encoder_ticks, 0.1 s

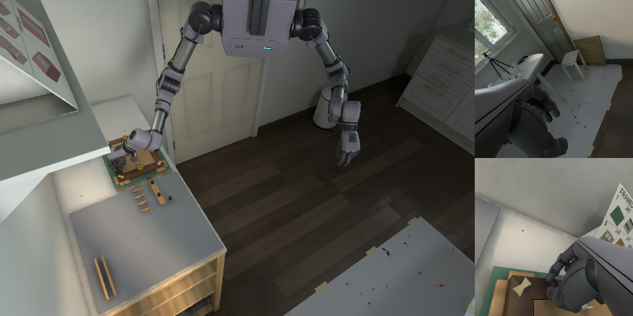R joints -3 26 71 -18 -69 98, 360 -604 55, 2 -11 -99, 0 -99 11, 0, tips 11 39 123, 21 57 125, 5 45 62, -12 43 55, -28 40 51. L joints -20 42 122 25 -59 24, 403 401 202, 1 -1 -100, -100 1 -1, 34, tips 15 -23 124, 23 -71 125, 5 -71 125, -11 -40 66, -27 -38 60. Torso joints 710. Base. Camera 1274 -169 1142, -67 9 -73, 4 100 8
2019,2348,2855,1842,1258,3166,0,11,39,123,21,57,125,5,45,62,-12,43,55,-28,40,51,1816,2526,3436,2333,1373,2321,34,15,-23,124,23,-71,125,5,-71,125,-11,-40,66,-27,-38,60,710,0,0,2048

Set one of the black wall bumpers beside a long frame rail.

2017,2345,2842,1836,1266,3171,0,14,44,122,21,51,123,5,45,62,-12,43,55,-27,40,51,1812,2532,3439,2334,1374,2327,34,15,-23,124,23,-71,125,5,-71,124,-11,-40,66,-27,-38,59,709,0,0,2048
